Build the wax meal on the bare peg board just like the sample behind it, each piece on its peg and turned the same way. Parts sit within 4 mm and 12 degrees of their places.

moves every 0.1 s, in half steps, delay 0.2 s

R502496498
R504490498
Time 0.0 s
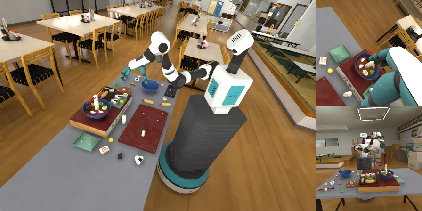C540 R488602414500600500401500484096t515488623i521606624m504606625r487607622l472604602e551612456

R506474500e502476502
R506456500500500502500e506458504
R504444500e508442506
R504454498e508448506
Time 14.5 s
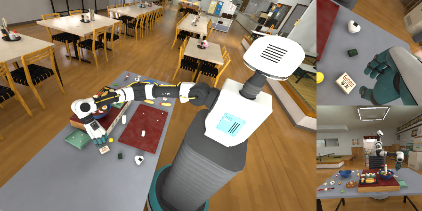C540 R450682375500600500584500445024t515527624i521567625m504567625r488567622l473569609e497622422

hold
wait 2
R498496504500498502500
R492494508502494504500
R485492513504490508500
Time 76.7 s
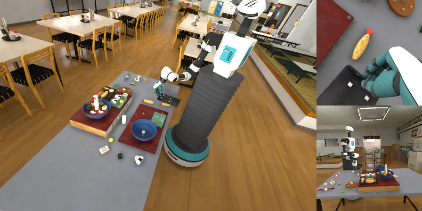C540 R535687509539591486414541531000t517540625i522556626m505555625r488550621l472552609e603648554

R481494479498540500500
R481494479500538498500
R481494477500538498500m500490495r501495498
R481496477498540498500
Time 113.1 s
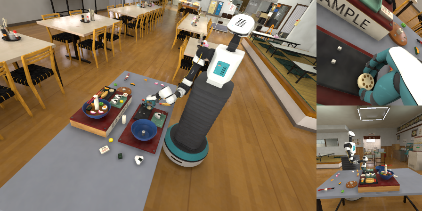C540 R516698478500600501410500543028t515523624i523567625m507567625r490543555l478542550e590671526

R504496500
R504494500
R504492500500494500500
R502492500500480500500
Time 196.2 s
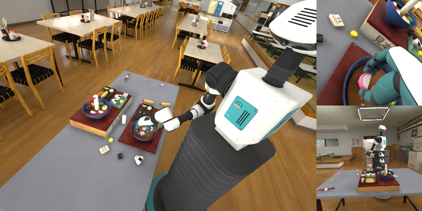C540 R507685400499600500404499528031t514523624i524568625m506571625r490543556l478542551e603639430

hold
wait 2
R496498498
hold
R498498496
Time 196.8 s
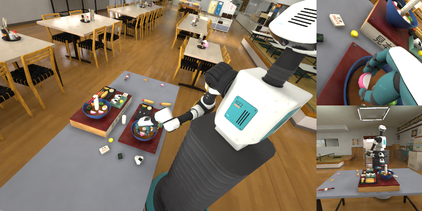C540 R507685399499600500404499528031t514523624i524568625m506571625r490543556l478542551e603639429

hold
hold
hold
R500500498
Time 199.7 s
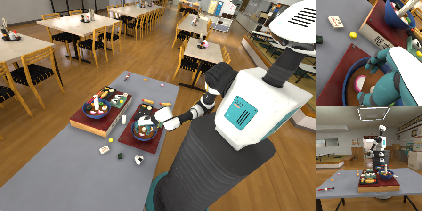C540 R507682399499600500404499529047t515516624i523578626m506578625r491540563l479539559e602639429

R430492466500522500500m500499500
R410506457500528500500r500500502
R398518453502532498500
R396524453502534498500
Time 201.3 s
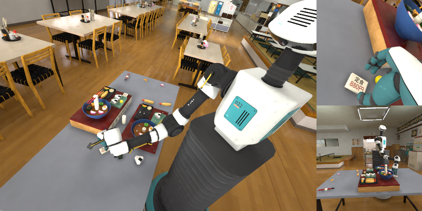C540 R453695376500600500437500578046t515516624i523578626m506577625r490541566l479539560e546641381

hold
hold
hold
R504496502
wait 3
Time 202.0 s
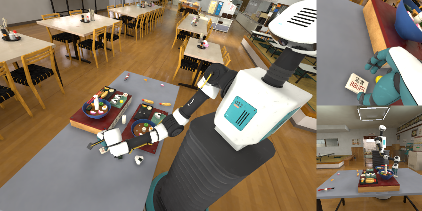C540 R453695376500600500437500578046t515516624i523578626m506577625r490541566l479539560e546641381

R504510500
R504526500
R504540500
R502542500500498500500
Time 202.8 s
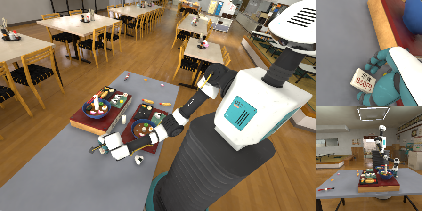C540 R454705377500600500437500578046t515516624i523578626m506577625r490541566l479539560e545640381

hold
Rt500505500i500495500m500496500
hold
Rt500505500i500495500m500496500
Rt500504500i500495500m500496500
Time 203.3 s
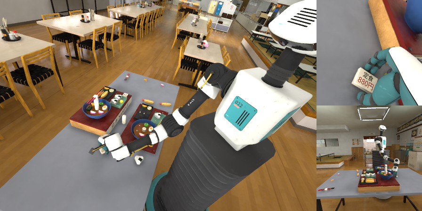C540 R454706376500600500437500577042t515518624i523575626m506576625r490541566l479539560e545640380

Rt500504500i500495500m500496500
Rt500504500i500494500m500496500
Rt500499500i500499500m500496500
Rt501504499i500497499m500499500
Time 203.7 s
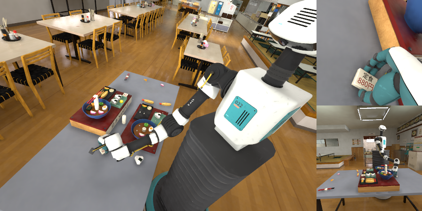C540 R454706376500600500437500578034t515522625i524570626m506571625r490541566l479539560e545640380

Rt501512498i499495499m500497499r500500497l500500498
Rt502519496i499492498m500495498l501500497
Rt501519496i499491498m500493498
Ri499489497m500492497r500500497l501501497
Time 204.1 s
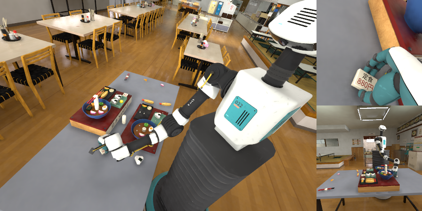C540 R454706376500600500437500578032t515522624i524569626m506570625r490541565l478539559e545640380

R502490500
R502480500r500500497l500500498
R504464502500492500500i499490498r500500497l500500498
R508450504500480500500
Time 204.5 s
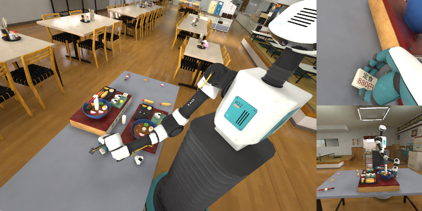C540 R454706376500600500437500578031t514523624i524569625m507570625r490541562l479540556e545640380

R514438509500466500500r499500497l500501498
R517428511500454500500t502518496l500501498
R521430513500446500500
R519434513500444500500r500501498l500501498
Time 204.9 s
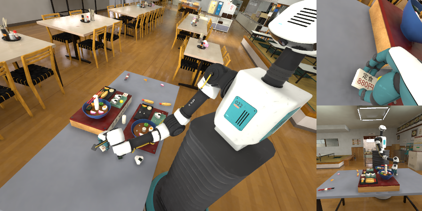C540 R455695378500600500425500566031t514523624i524569626m507570625r490540558l479541553e552644388

R518444509500450500500
R514454509500458500500
R512466507500466500500r500502499
R510474505500474500500
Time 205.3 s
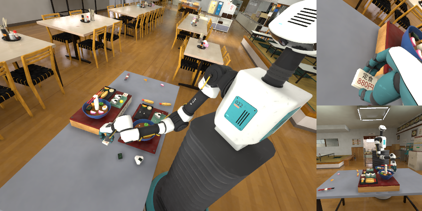C540 R458684380500600500408500538031t514523625i524569626m507570625r490541556l478542551e557646397

R508484502500484500500t503519495m499492498
R504490500
hold
hold
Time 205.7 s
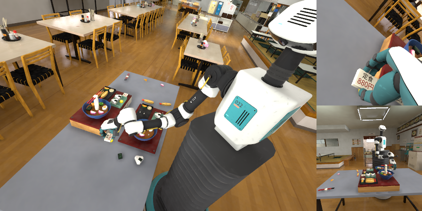C540 R460679381500600500402500520031t515523625i524569626m506570625r490543556l478542551e558646404

hold
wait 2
B500500497
B498501490
B496501478
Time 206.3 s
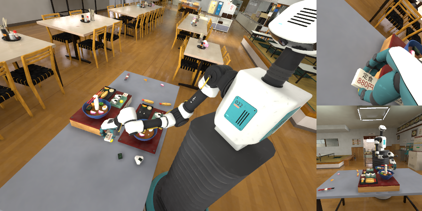C540 R460679381500600500402500520031t515523624i524569626m506569625r490543556l478542551e558646404

B494502466
B493503455
B491503446
B490504437
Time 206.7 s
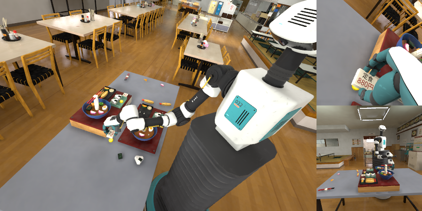C540 R464679392500600500404500527031t515523624i524569626m506569625r490543556l478542551e565646409

B489504429
B488505423
B487505419
B486505418
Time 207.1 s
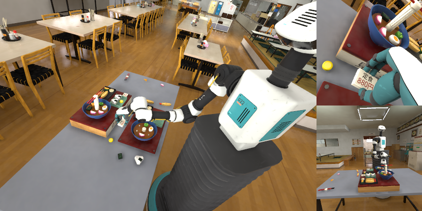C540 R478679419500600500410500544031t515523624i524569626m506569625r490543556l478542551e581646416

R502496498 B486505418
B487505419
B488505424
B489505429
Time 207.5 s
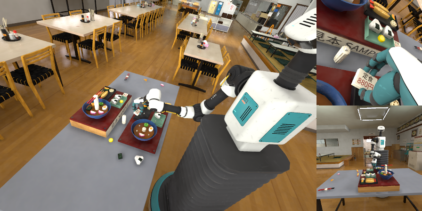C540 R499679444500600500421500562031t515523624i524569626m506569625r490543556l478542551e597646421

B489504436
B491503444
B493503454
B494502464
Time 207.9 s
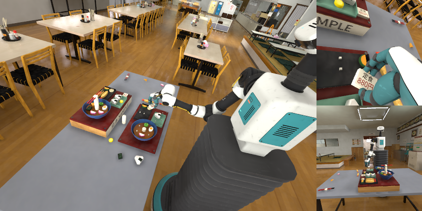C540 R527679467500600500437500578031t515523624i524569626m506569625r490543556l478542551e619646422

Rt501518495 B496501477
B498501489
hold
hold
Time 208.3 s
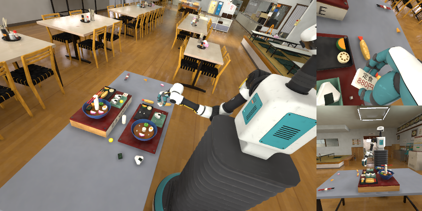C540 R540679474500600500445500583031t515523624i524569626m506569625r490543556l478542551e626646421

hold
hold
hold
R502500496500492500500
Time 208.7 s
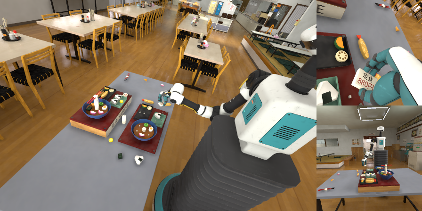C540 R540679474500600500445500583031t515523624i524569626m506570625r490543556l478542551e626646421

R506506496500482500500
R510512497500470500500
R512518497500460500500
R514528495500448500500
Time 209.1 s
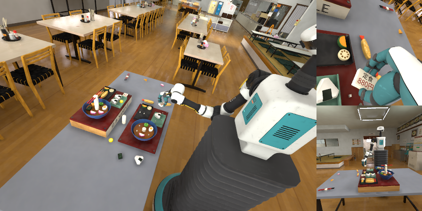C540 R541681474500600500436500577031t515523624i524569626m506570625r490543556l478542551e629646423

R518534493500438500500
R518538493500440500500
R514542495500446500500
R510546497498462500500
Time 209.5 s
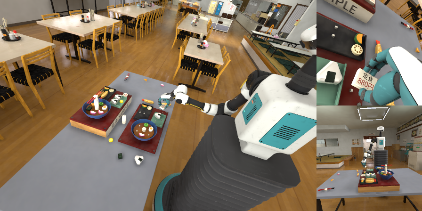C540 R544687473501600501414501551031t515523624i524569626m506570625r490543556l478542551e636644428

R506542496498476500500
R502532496
R500520496500496502500
R500508498
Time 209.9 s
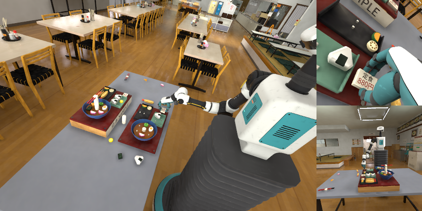C540 R546696472501600500404501529031t515523624i524569626m506570625r490543556l478542551e640642432

hold
hold
R500498498
R500502498502500498500
R498506498502502498500
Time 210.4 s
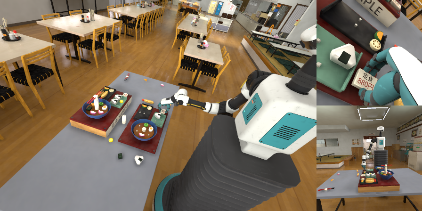C540 R546698472500600500404500528031t515523624i524569626m506570625r490543556l478542551e640642431

R498508500502502498500
R498510500
R500510500
R500510498
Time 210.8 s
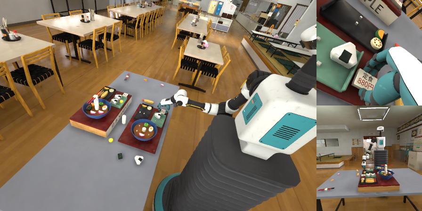C540 R546700473501600501404501529031t515523624i524569626m506570625r490543556l478542551e639643430

R500508498
R500510498
hold
R500502498
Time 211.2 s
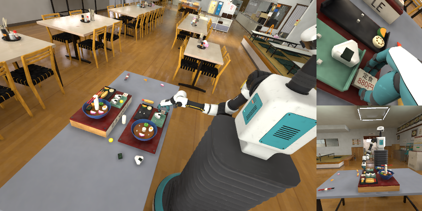C540 R545702472501600501404501529031t515523624i524569626m506569625r490543556l478542551e638643429

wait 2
R500498500t501510498i499494499m500496499
R500496500t500501500i500499500m500499500
R500492498t500498500i500502500m500502500
R500484498t500496500i500504500m500504500
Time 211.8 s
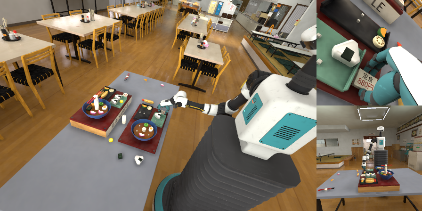C540 R545702473501600501404501529032t515522624i524569626m506569625r490543556l478542551e638643429

R500472498t500495500i500508500m500506500r500499502l500499501
R500462498r500499504l500498504
R498470498t500499500i500503500r500498507l501497504
Rl501499505
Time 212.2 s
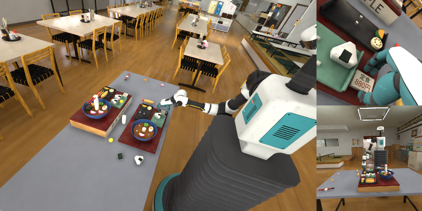C540 R545698473501600501404501529043t515517624i524576626m506575625r490542557l478541552e640643431

Rr500499503
R500496498r500500502l500500503
Rr500500502
Rl500500502
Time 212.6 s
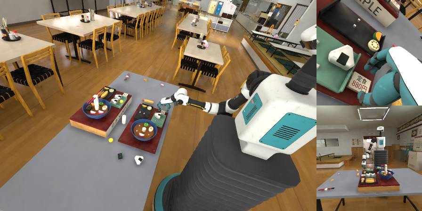C540 R545696473501600501404501529043t515518624i524576626m506576625r490540563l479539557e640642431

R500492498r500500502
R500480502502504500500r500500502
R501472510502514500500l501500501
R507470524500528500500
R512476541500544500500t500502500i500497500m500499500
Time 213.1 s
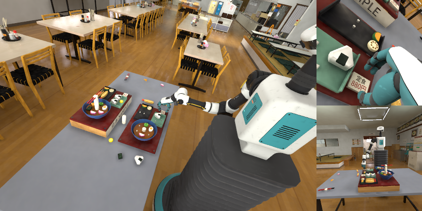C540 R545694473501600502405501531043t515518624i524576626m506576625r490540566l478539559e640642432

R517484553500556500500t501508499i499494499m500496499r500500499l500500499
R519492559500562502500t500503500i500497500m500498500r500499500l500499500
R519498561500566502500t501509499i499495499m500495499r500500498l500500499
R519502563502566500500t500501500i500498500m500499500r499500500l500500501
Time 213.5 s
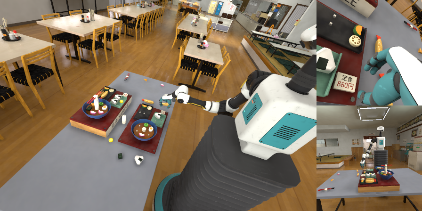C540 R548691480502600501416501555039t515520624i524573626m506575625r490540566l479539559e640641433

R517506561502566500500t500508499i500495499m500496499r500501498l500501499
R517506559502564502500t499496500i500502500m500500501r500500501l500500501
R517508555502560500500
R516506547502552500500t500495501
